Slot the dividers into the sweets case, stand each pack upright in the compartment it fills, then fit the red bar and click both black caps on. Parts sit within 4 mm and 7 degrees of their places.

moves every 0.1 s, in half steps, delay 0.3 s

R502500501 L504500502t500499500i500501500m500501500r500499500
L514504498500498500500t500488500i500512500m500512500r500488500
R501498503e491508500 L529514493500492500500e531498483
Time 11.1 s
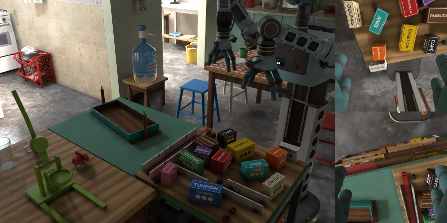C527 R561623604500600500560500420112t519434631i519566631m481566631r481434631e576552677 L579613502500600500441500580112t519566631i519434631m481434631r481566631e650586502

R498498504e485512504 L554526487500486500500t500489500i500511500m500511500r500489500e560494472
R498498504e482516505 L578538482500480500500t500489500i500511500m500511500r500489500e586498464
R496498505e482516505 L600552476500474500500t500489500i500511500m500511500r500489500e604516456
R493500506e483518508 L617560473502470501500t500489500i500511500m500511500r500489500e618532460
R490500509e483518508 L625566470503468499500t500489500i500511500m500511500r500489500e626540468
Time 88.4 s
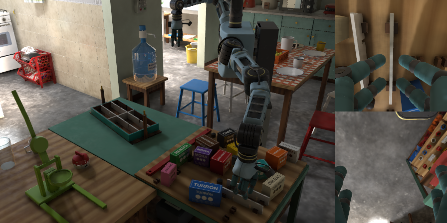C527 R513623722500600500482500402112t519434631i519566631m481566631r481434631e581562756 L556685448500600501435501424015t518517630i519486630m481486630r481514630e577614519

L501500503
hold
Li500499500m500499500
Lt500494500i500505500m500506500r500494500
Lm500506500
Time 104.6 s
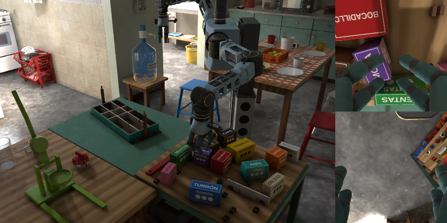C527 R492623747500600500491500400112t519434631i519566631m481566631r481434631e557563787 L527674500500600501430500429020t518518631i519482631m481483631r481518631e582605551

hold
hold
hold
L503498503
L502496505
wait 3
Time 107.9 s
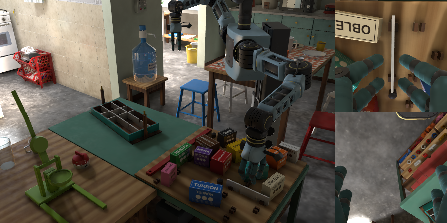C527 R510623701500600500499500400112t519434631i519566631m481566631r481434631e572563746 L564674458500600500435500424020t518518631i519482631m481483631r481518631e615605513

L497556501t500498499i500502499m500503499r500497499
L500562500t500501501i500499501m500498501r500501501
L502556501
L502544501r500503501
L501524503498500499500
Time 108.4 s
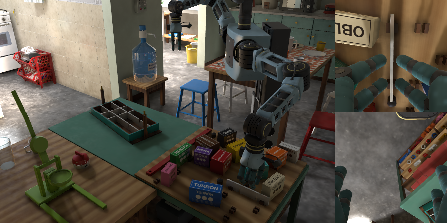C527 R510623701500600500499500400112t519434631i519566631m481566631r481434631e572563746 L564683457500600501435500424013t518515630i519485630m481486630r481514630e612606512

hold
hold
L504498502
hold
Lt500494500i500505500m500505500r500495500
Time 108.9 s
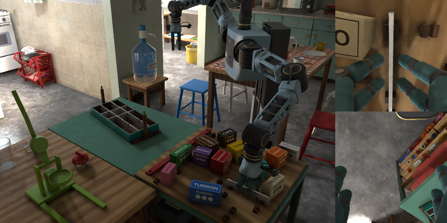C527 R510623701500600500499500400112t519434631i519566631m481566631r481434631e572563746 L564689457501600500435500424017t518517631i519483631m481483631r481516631e611607511

hold
Lt500494500i500506500m500505500
L501498503t500494500i500506500m500505500r500495500
Lt500494500i500506500m500505500r500495500
Lt500495500i500506500m500505500r500495500
Lt501499499i500501499m500501500r500495500
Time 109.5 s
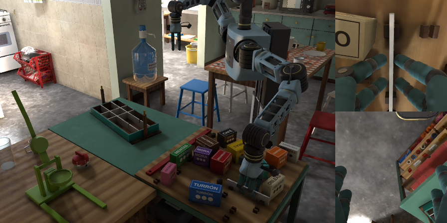C527 R510623701500600500499500400112t519434631i519566631m481566631r481434631e572563746 L564689457500600500435500424006t518510632i519488631m481488631r481512631e611607512

Lt501493497i500508496m500507497r500494497
L502496501t500485492i500520489m500519490r500482490
L502482501t500478488i500531481m500530481r500473482
L501462503t500477486i500533478m500532478r500471480e515500506
L503442503t500478487m500532479
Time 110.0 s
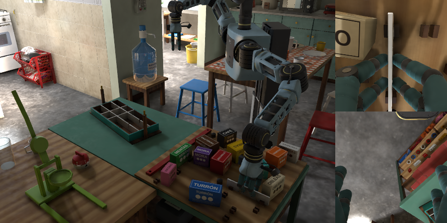C527 R510623701500600500499500400112t519434631i519566631m481566631r481434631e572563746 L564689457500600500435500424001t519507632i519490632m481490632r481508631e611607511

L499430506r500472481
L490430518500494500500
L474434534500490500500
L449448561502482501500
L429460587502474501500e502492501
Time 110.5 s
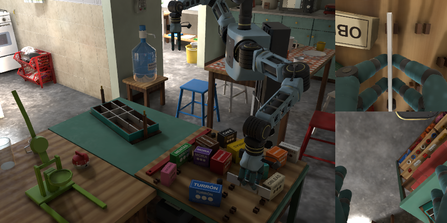C527 R510623701500600500499500400112t519434631i519566631m481566631r481434631e572563746 L563677458500600500436500424000t519506631i519491631m481492631r481506630e614605513

L414470606502468501500e491498496
L405474618500466500500e480502491
L400476622502464501500
L400476624502464501500
L400476624502464501500
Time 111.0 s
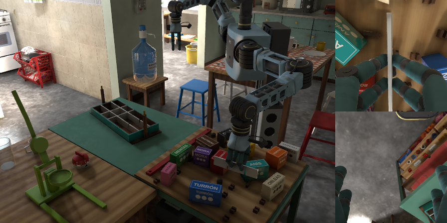C527 R510623701500600500499500400112t519434631i519566631m481566631r481434631e572562746 L550669473500600499449499414000t519506631i519491631m481492631r481506630e614603513

L400474624502464501500
L401474625502464501500
L401476625504464502500
L402476623502464501500
L400476622502464501500
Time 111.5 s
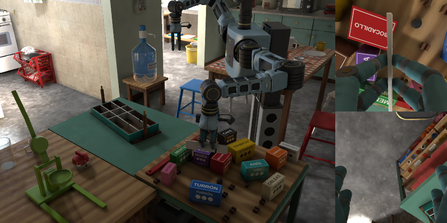C527 R510623701500600500499500400112t519434631i519566631m481566631r481434631e572562746 L527664499500600499475499403000t519506631i519491631m481492631r481506630e601603509

L402476623502464501500
L402476623502464501500
L402474623502464501500
L402474623501464503500
Re499500497 L402474623501464503500e373496551
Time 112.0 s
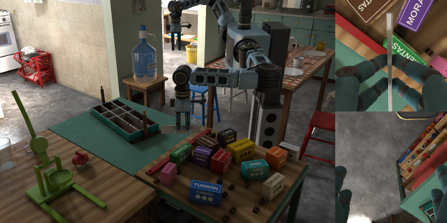C527 R510623701500600500499500400112t519434631i519566631m481566631r481434631e572562746 L505659526501600499502499400000t519506631i519491631m481492631r481506630e576605508

L403476621501464503500e375490565
L402474619501464503500
L405480618501464503500
L410496611499466502500
L417520603499470502500
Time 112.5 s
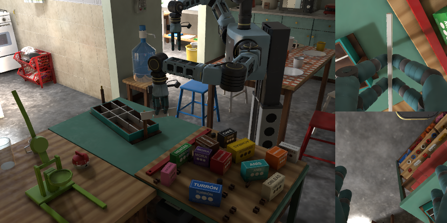C527 R510623701500600500499500400112t519434631i519566631m481566631r481434631e572562746 L482654552501600500530500404000t519506631i519491631m481492631r481506630e548604520

L422548597501472503500
L425570591500472504500t499479488i501533478m501531479r501472481
L435578578500476504500
L448578563500480504500
L468570538500488504500
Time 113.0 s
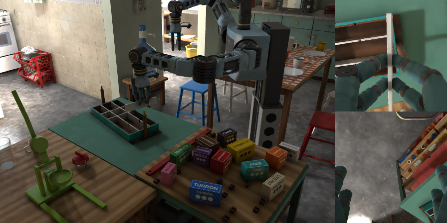C527 R510623701500600500499500400112t519434631i519566631m481566631r481434631e572562746 L463657576502600500552499415000t519506631i519491631m481492631r481506630e528606542

L485558520
L496536505501498503500
hold
L502504496499500502500
hold
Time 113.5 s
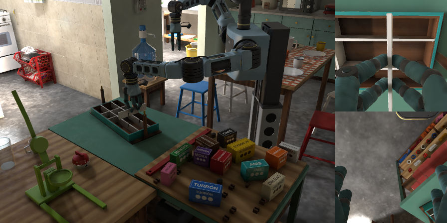C527 R510623701500600500499500400112t519434631i519566631m481566631r481434631e573562746 L453672587501600500562499421000t518506631i519491631m481492631r481506630e522612554

hold
hold
hold
L503500497
L504500495
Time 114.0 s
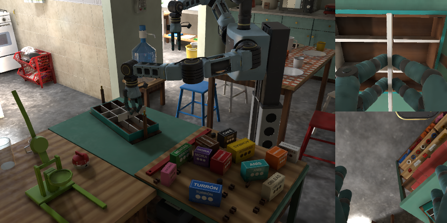C527 R510623701500600500499500400112t519434631i519566631m481566631r481434631e572562746 L453673587500600500562500421000t518506631i519491631m481492631r481506630e522612554

hold
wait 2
L505510498502502505500
L509524495502506510500
L509532495
L506530496
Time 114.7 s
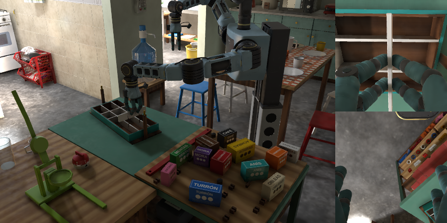C527 R510623701500600500499500400112t519434631i519566631m481566631r481434631e572562746 L453674587499600500561500421000t518506631i519491631m481492631r481506630e523612553

L503522497
L502516501499500502500t500480489i501533477m501531479r501472481
hold
L501502503501498503500
L499500502502496501500
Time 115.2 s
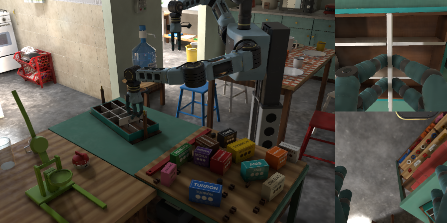C527 R510623701500600500499500400112t519434631i519566631m481566631r481434631e572562746 L454680586496600501559503420000t518506631i519491631m481492631r481506630e524615551

L499500502500494500500
L498500504500494500500
L499502502
L502504501499500502500
L506506501498506504500
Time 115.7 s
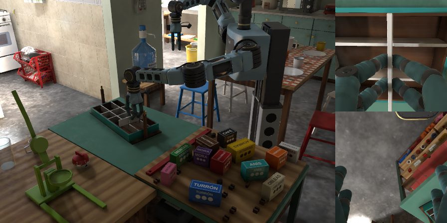C527 R510623701500600500499500400112t519434631i519566631m481566631r481434631e572562746 L454680587496600501562503421000t518506631i519492631m481492631r481506630e524615551

L506508501499506502500
L504506500
L503502497501500498500
L504500495503498499500
L505498493503496497500
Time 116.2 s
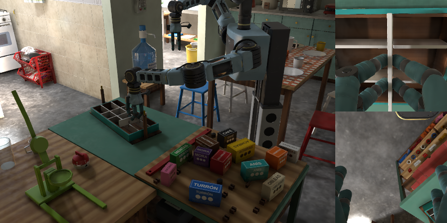C527 R510623701500600500499500400112t519434631i519566631m481566631r481434631e572562746 L454682587495600500560503420000t518506631i519491631m481492631r481506630e524616551

L505498493503494497500
L505498493501494498500
L504498495501494498500
L503500497500500500500
L500500500500506500500
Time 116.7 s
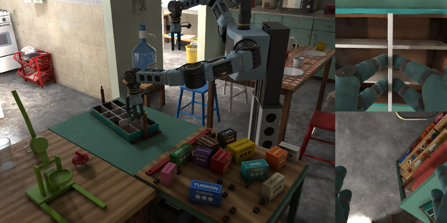C527 R510623701500600500499500400112t519434631i519566631m481566631r481434631e573562746 L454682586496600502562504422000t518506631i519492631m481492631r481506630e524616550

L499502502500510500500
L498502504501508498500
L500504500501502498500
L501504498501498498500
L503504497501496498500
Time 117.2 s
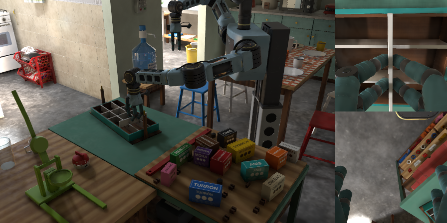C527 R510623701500600500499500400112t519434631i519566631m481566631r481434631e572562746 L454682587497600502559504420000t518506631i519492631m481492630r481507630e524616551

hold
hold
hold
L503506499498500499500
L502512501496500498500
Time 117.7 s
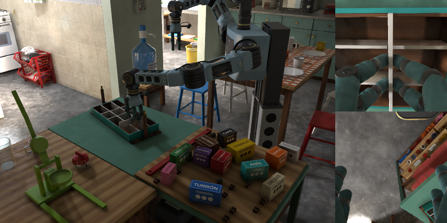C527 R510623701500600500499500400112t519434631i519566631m481566631r481434631e572562746 L454683586498600503561504421000t518506631i519492631m481492630r481507630e524617552

L502520501495500496500
L500520500
L501522498
L503520499
L503520499
L503518499
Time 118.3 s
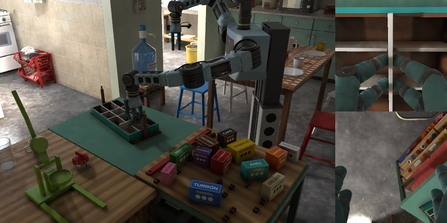C527 R510623701500600500499500400112t519434631i519566631m481566631r481434631e572562746 L454686587500600501561500421000t518506631i519492631m481492630r481507630e523618556

L503512499
hold
hold
hold
Lt500489495i500518491m500517491r500484492
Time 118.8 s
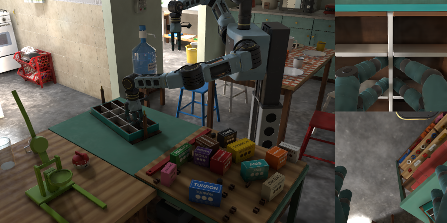C527 R510623701500600500499500400112t519434631i519566631m481566631r481434631e572562746 L454690587500600501561501421000t518506631i519492631m481492630r481507630e523619557

L503502499t500499500i500499500m500499500r500499500
Lt500502500i500498500m500498500r500502500
L503500497t500504500i500496500m500496500r500504500
L503482497t500511500i500492500m500491500r500510500
L504458495t500511499i500491499m500490500r500511500
L512426488t500507500i500495500m500495500r500506500
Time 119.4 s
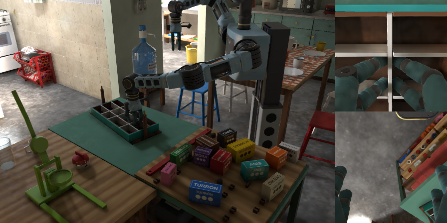C527 R510623701500600500499500400112t519434631i519566631m481566631r481434631e572562746 L454690587500600501561500421003t518508632i519489631m481489631r481509631e523620557

L522404475500498500500t500502500
L535386456
L543382442499496497500
L549390434499494497500
L549404432501494498500
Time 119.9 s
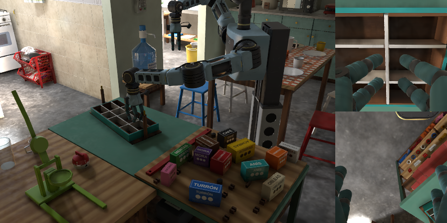C527 R510623701500600500499500400112t519434631i519566631m481566631r481434631e573562746 L456677584499600500561501421020t518518631i519482631m481482631r481518631e525613548

L555436424501494498500
L562466414501494498500e557482425
L573498399499492497500
L582516388499492497500
L587528381499490497500
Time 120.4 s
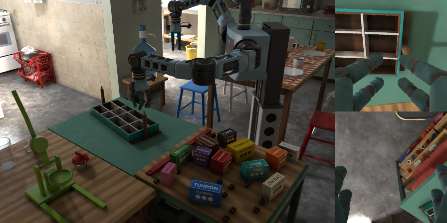C527 R510623701500600500499500400112t519434631i519566631m481566631r481434631e572562746 L467656567499600500565501424020t518518631i519482631m481482631r481518631e536606530

L588532379501490498500
L588534379501490498500
L588534379501490498500
L587534381499490497500
L585532387499492497500
